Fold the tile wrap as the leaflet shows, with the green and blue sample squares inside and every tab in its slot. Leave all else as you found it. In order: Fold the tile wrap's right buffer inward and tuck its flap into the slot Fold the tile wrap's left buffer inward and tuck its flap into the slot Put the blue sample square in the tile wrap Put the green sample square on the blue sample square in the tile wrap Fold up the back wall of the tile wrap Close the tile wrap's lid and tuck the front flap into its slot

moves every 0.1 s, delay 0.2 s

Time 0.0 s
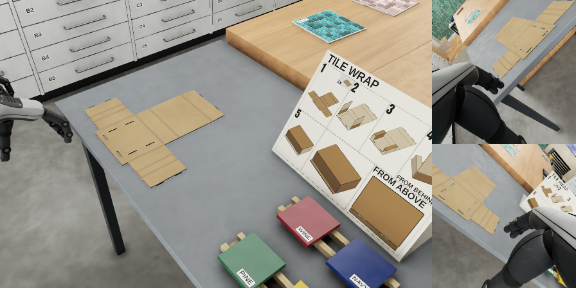C542 R409637401500600500585500553096t515488623i521606624m504606625e385640336 L352657461500600500415500447096t515512623i521394624m504394625e284662457

hold
B504497502
B513490506
B526481511
B536474516
B542470519
B543470519
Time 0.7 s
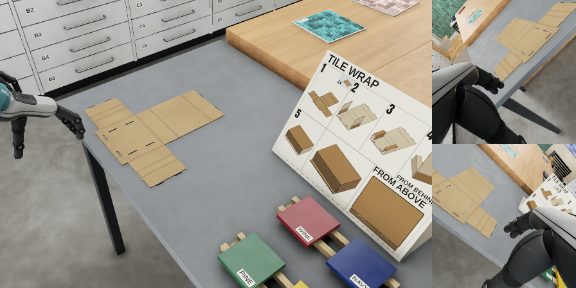C542 R418637403501600500583499555096t515488623i521606624m504606625e393640338 L360657462500600500417500445096t515512623i521394624m504394625e289662457

B539473517
B531478514
B519486509
hold
hold
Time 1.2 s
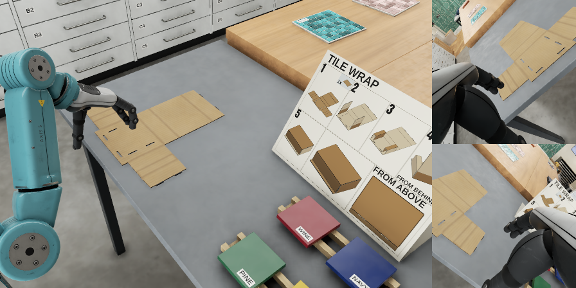C542 R442637411500600500580500560096t515488623i521606624m504606625e422640344 L380657466500600500420500440096t515512623i521394624m504394625e311662456

hold
hold
hold
hold
hold
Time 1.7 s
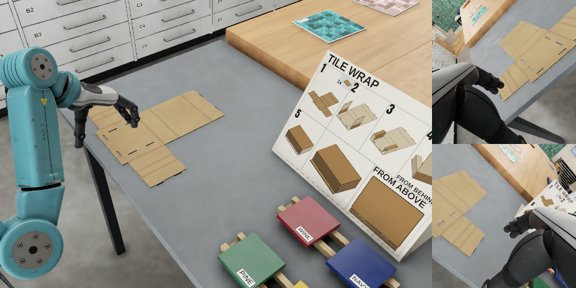C542 R442637411500600500580500561096t515488623i521606624m504606625e424640345 L380657466500600500420500439096t515512623i521394624m504394625e312662456

hold
hold
Lt500501499i500498499
Lt500508497i500491496m500495498
Lt499515492i500485491m500486492
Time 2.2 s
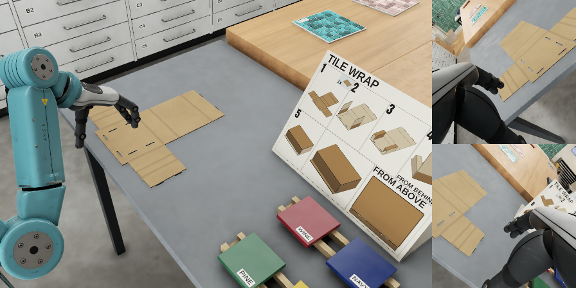C542 R442637411500600500580500561096t515488623i521606624m504606625e424640345 L380657466500600500420500439096t515512623i521394624m504394625e312662456

Lt500520487i500479485m500484489
Lt501517487i500485488m500485489
Lt500510491i500490491m500491492
Lt500504495i500495495m500492493
Lt500501498
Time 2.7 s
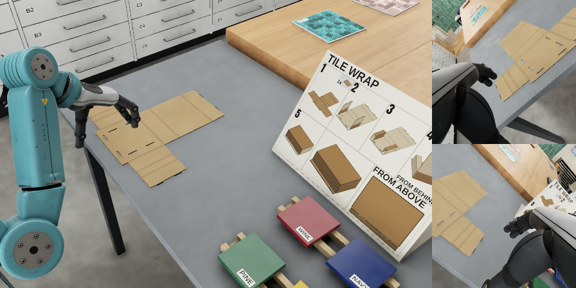C542 R442637411500600500580500561096t515488623i521606624m504606625e424640345 L380657466500600500420500439096t516534610i521374610m504375613e312662456

Li500499499m500497498
Rt500498499i500502499
Rt500492497i500509496m500505498
Rt498485492i500513492m500514492
Rt499481487i500521486m500518487
Rt502484488i500517486m500517487
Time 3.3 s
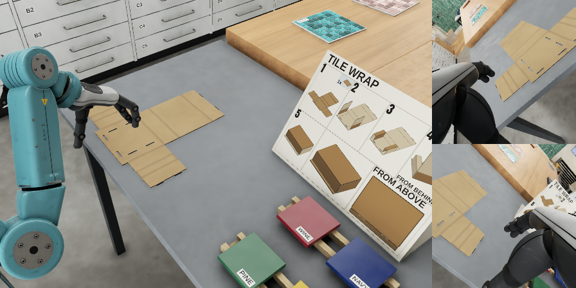C542 R442637411500600500580500561096t515483621i521609623m504609624e424640345 L380657466500600500420500439096t516536607i521370607m504369608e312662456

Rt502490491m500512490
Ri500505495
Rt499498498
Rt499500499i500499500m500499500 Lt500499501m500501501
R501512501504497496500t499506505i500493506m500493506e499504481 L508502500500501500500t500494506i500506506m500507506e502497507
